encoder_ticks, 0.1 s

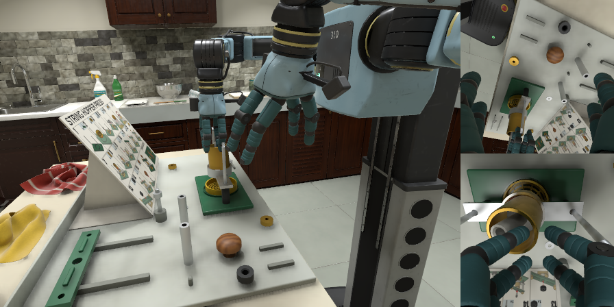R joints 92 15 -94 98 -90 86 163, 418 20 165, 3 0 -100, -17 99 0, 14, tips 19 -15 131, 19 15 130, -19 14 130, -19 -14 131. L joints 98 100 -81 143 -73 87 75, 315 279 250, 13 -22 -97, 85 52 0, 112, tips 18 66 131, 19 -66 131, -19 -66 131, -19 66 131. Torso joints 758. Base. Camera 398 680 377, -3 -94 -34, -100 5 -4
3100,2217,975,3159,1024,3021,3904,14,19,-15,131,19,15,130,-19,14,130,-19,-14,131,3162,3190,1129,3671,1213,3035,2902,112,18,66,131,19,-66,131,-19,-66,131,-19,66,131,758,0,0,2048

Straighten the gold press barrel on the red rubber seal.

3104,2212,979,3155,1028,3025,3906,19,19,-18,131,19,18,131,-19,17,131,-19,-17,131,3162,3190,1129,3671,1214,3035,2902,112,18,66,131,19,-65,131,-19,-65,131,-19,65,131,758,0,0,2048
